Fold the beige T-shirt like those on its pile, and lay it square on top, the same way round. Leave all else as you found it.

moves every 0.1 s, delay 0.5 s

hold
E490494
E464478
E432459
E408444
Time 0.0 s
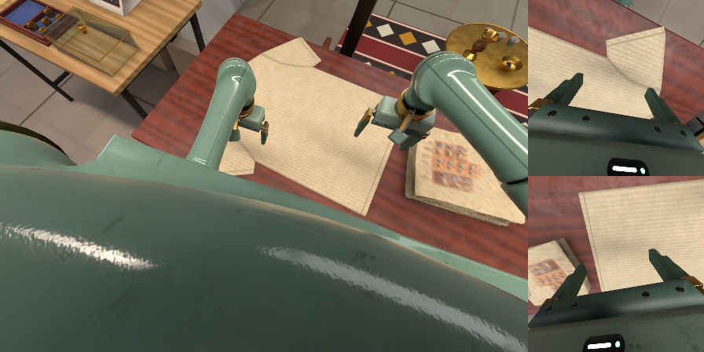C571 R575630317501600499406501534110e609577253 L486646329500600500406500534110e456609266 E520570

E402440
E417449
E448468
hold
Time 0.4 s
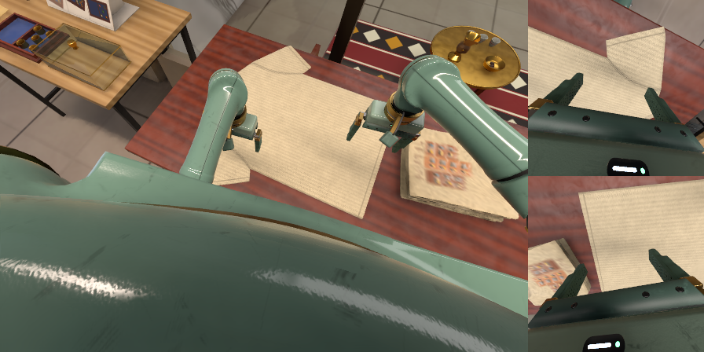C566 R564632325501600499402501522110e605578266 L474647325500600500403500522110e453610259 E513566

hold
hold
hold
hold
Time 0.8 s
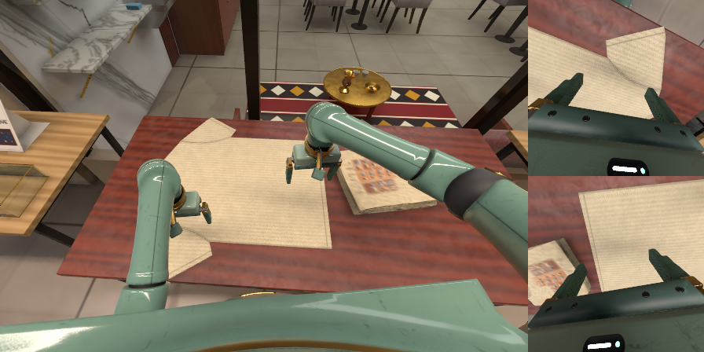C554 R526636338501600500401501485110e586583298 L442651306500600500401500486110e446615237 E492553

hold
hold
L500500499
R500500499 B501500499
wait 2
R500499500
L500499499
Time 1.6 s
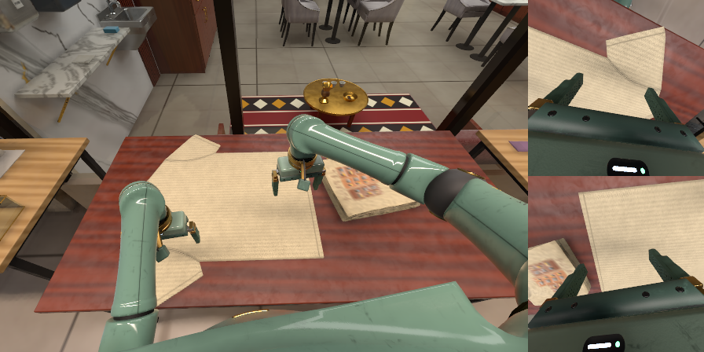C552 R523637339501600500402501482110e584583300 L440652304500600500402500482110e446615235 E490552

hold
hold
hold
hold
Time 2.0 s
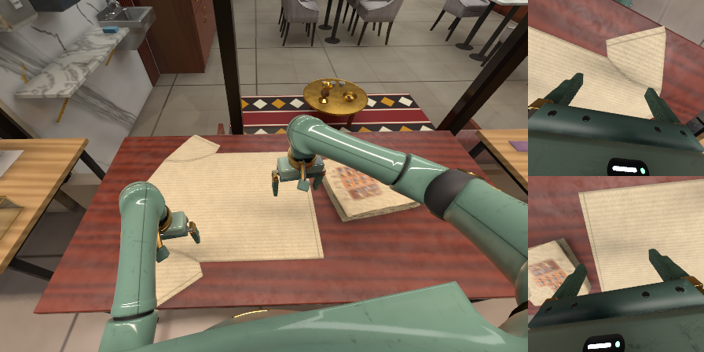C552 R523637339501600500402501482110e584583300 L440652304500600500402500482110e446615235 E490552

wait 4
Le488501499
Le479501499
hold
hold
hold
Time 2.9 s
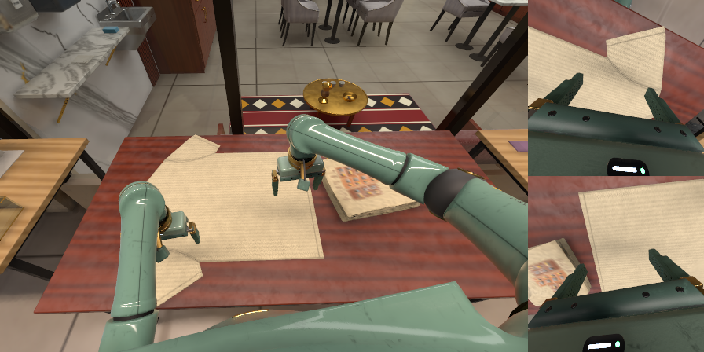C552 R523637339501600500402501482110e584583300 L440652304500600500402500482110e446615235 E490552

B500500499
B504503493
B510507482
B516512471
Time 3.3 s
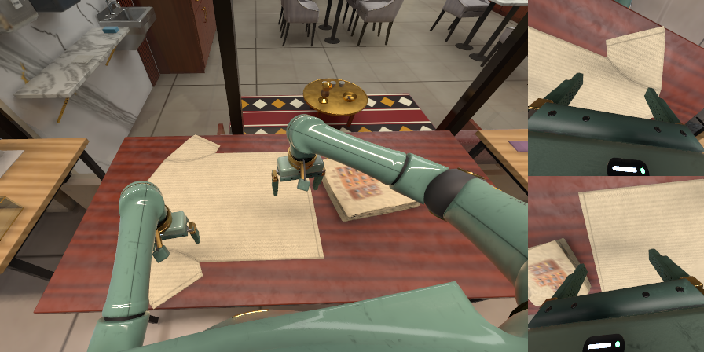C552 R523637339501600500402501482110e584583300 L440652304500600500402500482110e441616234 E490552

B521515462
B523516458
B523515460
B519513466
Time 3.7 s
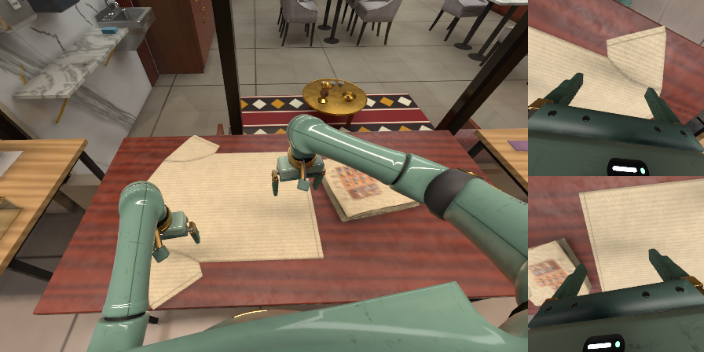C552 R523636339501600500402501482110e583583301 L439652304500600500402500482110e439616236 E490552

B513510475
B507505488
hold
hold
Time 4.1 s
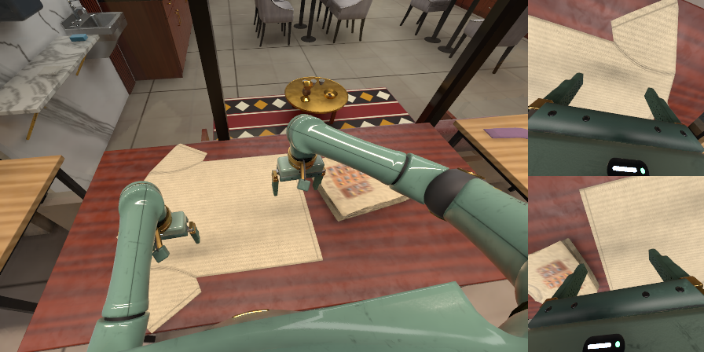C552 R523637339501600500402501482110e584583300 L440652304500600500402500482110e440616236 E490552

hold
hold
hold
R500503499e502500503 L500503500e500504500
